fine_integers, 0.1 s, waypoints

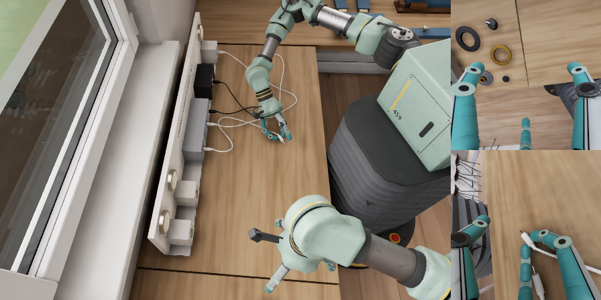R 374 -220 729, -15 74 -66, 12 -64 -76, 55, tips 0 -73 147, 15 8 146, -15 8 147. L 561 242 991, 0 0 -100, 0 -100 0, 142, tips 0 82 147, 71 -41 147, -71 -41 147. Base. Camera 716 338 1690, -11 -50 -86, -96 29 -4
37390,-22003,72866,-22768,-2187,1054,5534,0,-7287,14664,1469,830,14649,-1525,812,14686,56107,24194,99108,-31407,-8,26,14210,0,8201,14657,7109,-4105,14653,-7109,-4106,14653,0,0,0

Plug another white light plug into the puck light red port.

37364,-22013,72866,-22807,-2168,965,5320,0,-7274,14705,1266,759,14655,-1119,659,14682,56101,24193,99109,-31415,-7,11,14210,0,8202,14656,7109,-4105,14653,-7109,-4106,14653,5,5,8
